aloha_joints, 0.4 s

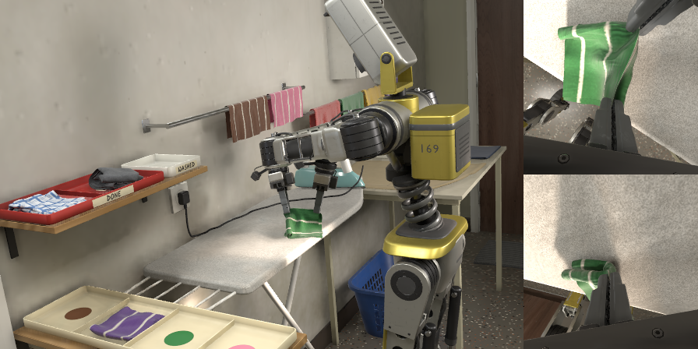R joints 75 24 -86 75 97 -86 -151, 457 -71 943, -28 20 -94, 31 -91 -28, 2. L joints 79 -10 -99 85 70 -94 118, 361 -99 944, 20 18 -96, 36 -93 -10, 2. Torso joints 490. Base. Camera -519 1482 1513, 55 -80 -24, -84 -54 -10
[1.382, -0.180, -1.723, 1.484, 1.218, -1.643, 2.053, 0.02, 1.305, 0.414, -1.499, 1.309, 1.691, -1.499, -2.635, 0.02, 0.490, 0.000, 0.000, 0.000]

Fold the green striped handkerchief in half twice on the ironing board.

[1.384, -0.242, -1.742, 1.406, 1.252, -1.706, 2.006, 0.00, 1.254, 0.465, -1.445, 1.314, 1.751, -1.464, -2.699, 0.00, 0.490, 0.000, 0.000, 0.000]
